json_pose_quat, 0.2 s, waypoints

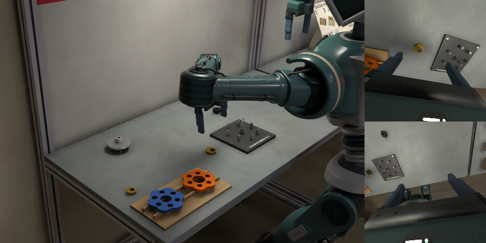R 339 -200 331, -1 -1 -100, 0 -100 1, 110. L 358 229 113, -2 -14 -99, 5 -99 14, 110. Base. Camera -495 1285 818, 61 -65 -46, -72 -69 3
{"right": {"position": [0.339, -0.200, 0.331], "rotation": [0.003, 1.000, 0.000, -0.003], "gripper": 0.110}, "left": {"position": [0.358, 0.229, 0.113], "rotation": [0.070, 0.997, 0.023, -0.014], "gripper": 0.110}, "base": [0.000, 0.000, 0.000]}

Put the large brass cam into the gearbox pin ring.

{"left": {"position": [0.358, 0.233, 0.114], "rotation": [0.041, 0.999, 0.017, -0.009]}}
